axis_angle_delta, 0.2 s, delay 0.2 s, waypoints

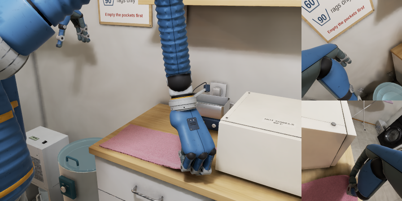R 453 -603 31, 14 20 -97, -57 -78 -25, 0, tips 30 62 176, 34 84 179, 11 72 101, -19 69 90. L 705 191 373, 0 0 -100, -100 0 0, 154, tips 26 17 196, 37 -167 198, 7 -168 200, -22 -169 194. Camera -318 -928 600, 79 50 -36, 53 -85 -1

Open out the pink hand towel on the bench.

right position: -0.3 -0.4 -0.8; rotation: -0.83 0.30 -0.46 0.8; thumb: 0.1 1.0 -0.5; index: 0.3 -1.1 -0.6; middle: 0.0 0.0 0.1; ring: 0.0 0.0 0.0
left position: 0.0 0.0 0.0
